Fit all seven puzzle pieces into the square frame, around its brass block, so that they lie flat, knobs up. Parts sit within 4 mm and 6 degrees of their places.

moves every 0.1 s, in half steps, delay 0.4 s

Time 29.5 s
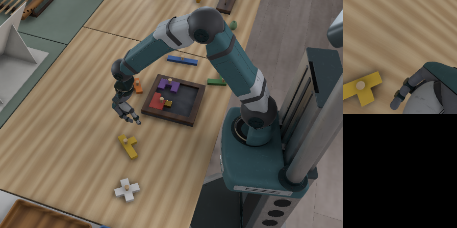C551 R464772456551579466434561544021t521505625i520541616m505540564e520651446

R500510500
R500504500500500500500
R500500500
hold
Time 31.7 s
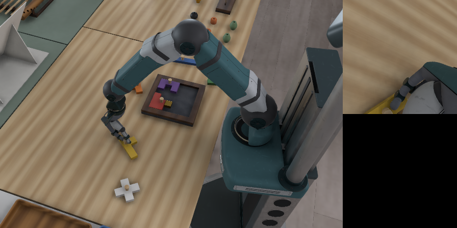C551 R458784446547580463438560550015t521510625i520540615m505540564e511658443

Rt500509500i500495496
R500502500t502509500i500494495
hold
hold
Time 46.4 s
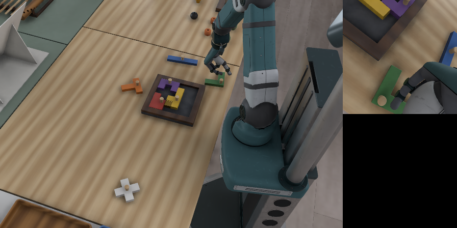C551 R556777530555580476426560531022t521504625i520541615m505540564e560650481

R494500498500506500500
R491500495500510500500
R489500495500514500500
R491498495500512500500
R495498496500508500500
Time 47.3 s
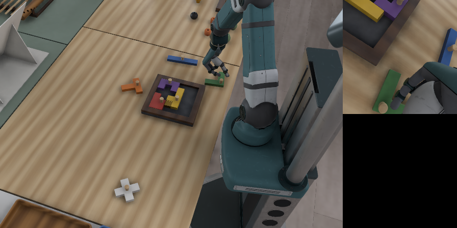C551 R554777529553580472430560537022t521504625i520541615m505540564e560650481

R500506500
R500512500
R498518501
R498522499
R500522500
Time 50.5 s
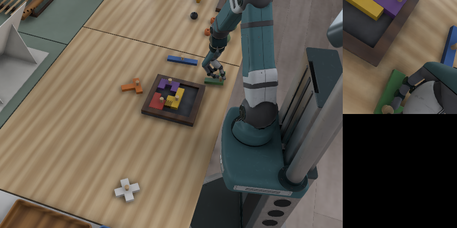C551 R554779529553580471430560539009t522517625i520540613m505540564e559651482

R435490434500508500500
R424496423502508501500
R419500417502506501500
R417500417500506500500
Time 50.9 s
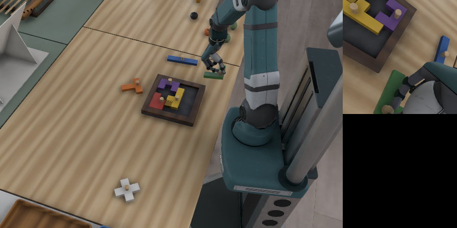C551 R550768525552580471431560540009t522517625i520540613m505540564e559645473

R418500415500504500500
R416500414
R421500420
R429502428501502502500
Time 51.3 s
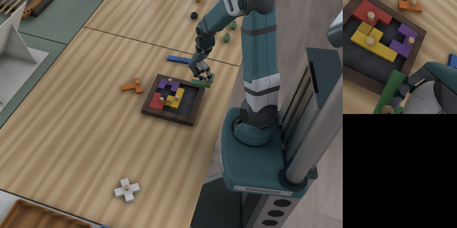C551 R535767510550581469432559544009t522517625i520540613m505540564e555641463

R445508443
R461510460500500500500
R477510479
R490510493
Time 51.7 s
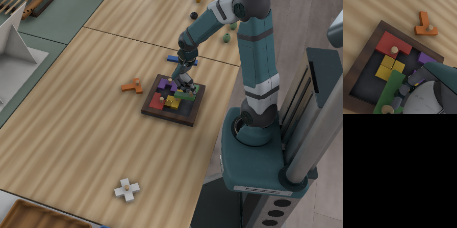C551 R518767492549581468433559545009t522517625i520540613m505540564e550639455

hold
hold
hold
R502506499509498511500
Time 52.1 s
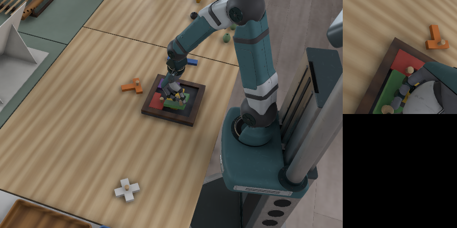C551 R509769483549581468432558545009t522517625i520540613m505540564e546640453

R503512497517494519500
R505510497516494517500
R502508499509496511500
R500512500
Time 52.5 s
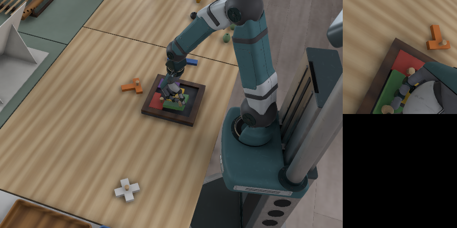C551 R509769483549581468432558545009t522517625i520540613m505540564e545640453

R500516500
R500514500
R500508500
R500506500
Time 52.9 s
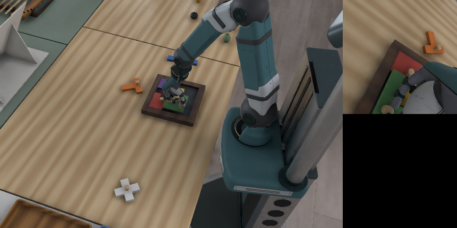C551 R509772483541589478425546548009t522517625i520540613m505540564e548639451

R500506500
hold
hold
hold
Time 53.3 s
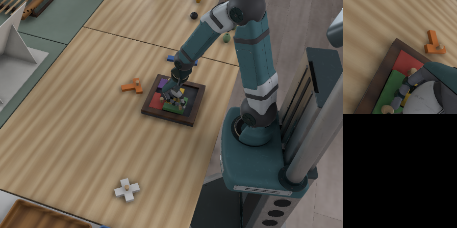C551 R509775483540589479425545548009t522517625i520540613m505540564e546639452

hold
R498500501
R497500503
R499502502500498500500
R500506500
R499508498
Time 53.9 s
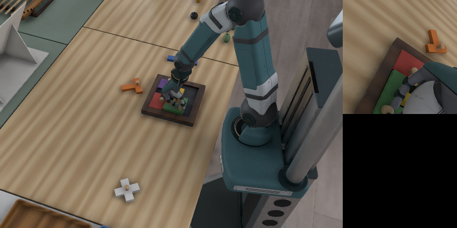C551 R509775483540589479425545548009t522517625i520540613m505540564e546640453

R496510499
R497510497
R499510498
hold
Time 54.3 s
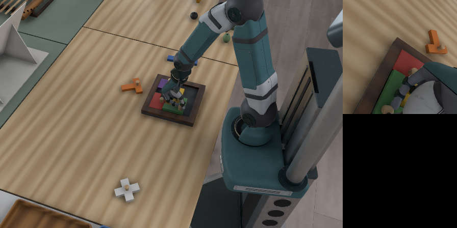C551 R509776483540589479424545547009t522517625i520540613m505540564e545640453

R500502500
hold
hold
Rt502485499i500502502
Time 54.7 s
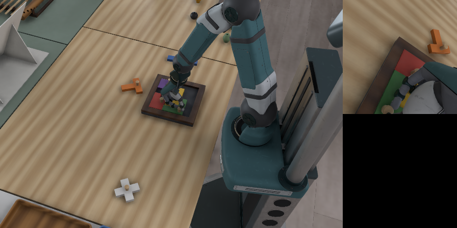C551 R509778483540589479424545547009t522517625i520540613m505540564e543641455

Rt505485499
Rt505486499
Rt501490499i501502502
Rt497498500i500500501
Rt495501500
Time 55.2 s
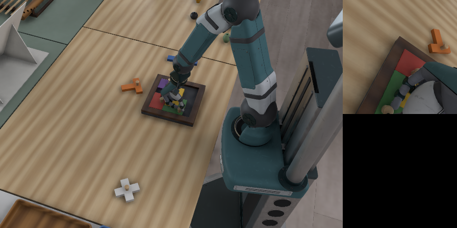C551 R509778483540589479424545547013t523512625i520541614m505540564e543641455

Rt496503501
Rt498503500i500499500
Rt499502500
hold
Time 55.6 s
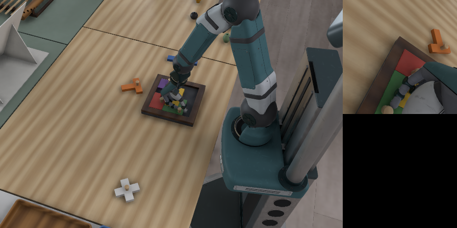C551 R508778483540589479424545547026t524500624i521543616m505540564e543641455

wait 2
R498490501
R495480503
R494470498
R493468490500498500500
R483476472498496499500
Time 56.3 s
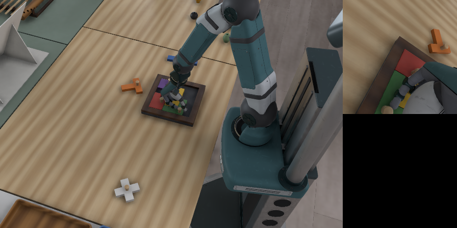C551 R508778483540589479424545547022t521504625i520542616m505540564e543641455

R474488453496494499500
R459496430494492498500
R450498411494490498500
R443500399493488496500
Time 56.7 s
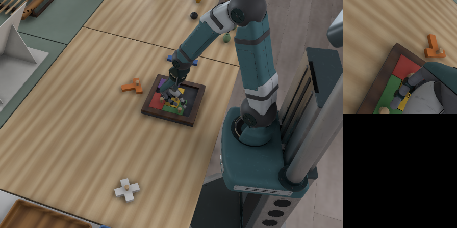C551 R507772481540589479424545546022t521504625i520542616m505540564e547639451

R441502392493488496500
R437502389493490496500
R438500387495490495500
R437500389495492495500
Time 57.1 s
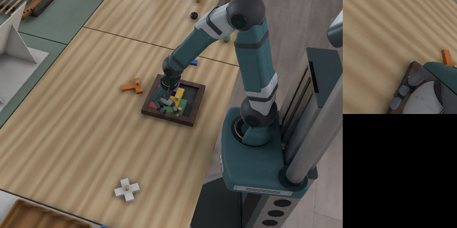C551 R499771466543588479422548540022t521504625i520542616m505540564e545639446

R439500390497494495500
R441500390497496495500
R441500390497496495500
R439502392500498494500
